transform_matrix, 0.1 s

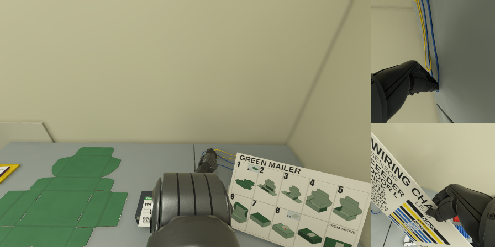R 288 -726 1403, -16 11 -98, 83 -52 -19, 0, tips 13 33 104, 18 44 105, 4 43 104, -11 41 102, -22 40 91. L 224 754 861, -35 68 -64, -87 -48 -3, 0, tips 12 -37 105, 14 -44 106, 5 -37 61, -8 -34 54, -18 -33 49. Base. Head 86 34. Camera 58 86 1562, 6 82 -56, 100 -7 0
right matrix: 0.530 0.833 -0.159 0.288 0.848 -0.519 0.108 -0.726 0.008 -0.192 -0.981 1.403; gripper: 0.000; thumb: 0.013 0.033 0.104; index: 0.018 0.044 0.105; middle: 0.004 0.043 0.104; ring: -0.011 0.041 0.102; little: -0.022 0.040 0.091
left matrix: 0.332 -0.874 -0.355 0.224 -0.549 -0.485 0.681 0.754 -0.767 -0.031 -0.641 0.861; gripper: 0.000; thumb: 0.012 -0.037 0.105; index: 0.014 -0.044 0.106; middle: 0.005 -0.037 0.061; ring: -0.008 -0.034 0.054; little: -0.018 -0.033 0.049
base: 0.000 0.000 0.000
head: 1.499 0.601

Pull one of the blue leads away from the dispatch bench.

right matrix: 0.530 0.833 -0.158 0.287 0.848 -0.519 0.108 -0.725 0.008 -0.191 -0.981 1.404; thumb: 0.013 0.063 0.087; index: 0.015 0.023 0.094; middle: 0.004 0.039 0.102; ring: -0.009 0.035 0.099; little: -0.023 0.040 0.091
left matrix: 0.332 -0.874 -0.355 0.224 -0.550 -0.485 0.680 0.755 -0.766 -0.031 -0.642 0.860; thumb: 0.013 -0.047 0.102; index: 0.016 -0.033 0.102; middle: 0.005 -0.036 0.058; ring: -0.008 -0.034 0.052; little: -0.018 -0.033 0.048
head: 1.497 0.601
